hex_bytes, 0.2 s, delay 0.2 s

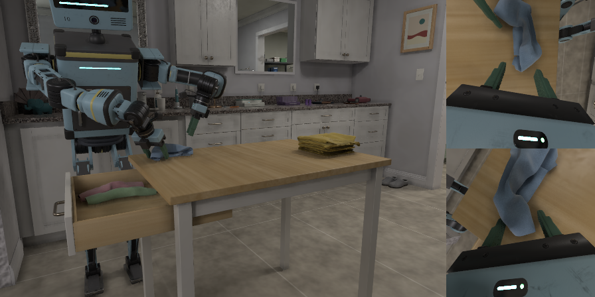R -262 238 1159, 18 82 54, 95 0 -31, 68. L -139 158 1245, -36 93 -7, -21 -1 98, 60. Base. Camera 1017, 0 18 98, 100 1 0

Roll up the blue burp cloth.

800800800800800800702800800800800800800750800800800
